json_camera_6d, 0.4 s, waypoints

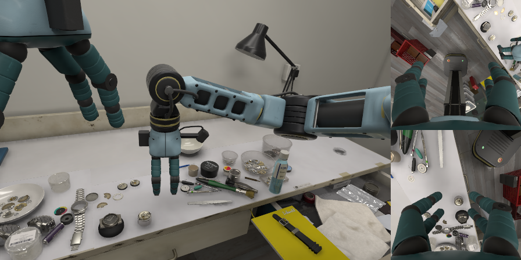R -69 113 528, -6 90 43, 14 43 -89, 47, tips 19 -32 131, 19 32 131, -19 32 131, -19 -32 131. L -130 6 208, -7 90 43, 37 -38 85, 112, tips 19 66 131, 19 -66 131, -19 -66 131, -19 66 131. Camera 451, 7 -90 -43
{"right": {"position": [-0.069, 0.113, 0.528], "rotation": [0.989, -0.008, 0.147, 0.136, 0.432, -0.892], "gripper": 0.047, "thumb": [0.019, -0.032, 0.131], "index": [0.019, 0.032, 0.131], "middle": [-0.019, 0.032, 0.131], "ring": [-0.019, -0.032, 0.131]}, "left": {"position": [-0.130, 0.006, 0.208], "rotation": [-0.928, -0.216, 0.305, 0.367, -0.380, 0.849], "gripper": 0.112, "thumb": [0.019, 0.066, 0.131], "index": [0.019, -0.066, 0.131], "middle": [-0.019, -0.066, 0.131], "ring": [-0.019, 0.066, 0.131]}}

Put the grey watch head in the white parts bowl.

{"right": {"position": [-0.191, 0.152, 0.500], "rotation": [0.926, -0.106, 0.363, 0.372, 0.430, -0.823], "gripper": 0.048, "thumb": [0.019, -0.032, 0.132], "index": [0.019, 0.032, 0.131], "middle": [-0.019, 0.032, 0.131], "ring": [-0.019, -0.032, 0.131]}, "left": {"position": [-0.130, 0.006, 0.208], "rotation": [-0.928, -0.216, 0.305, 0.367, -0.381, 0.848], "gripper": 0.112, "thumb": [0.019, 0.066, 0.131], "index": [0.019, -0.066, 0.131], "middle": [-0.019, -0.066, 0.131], "ring": [-0.019, 0.066, 0.131]}}
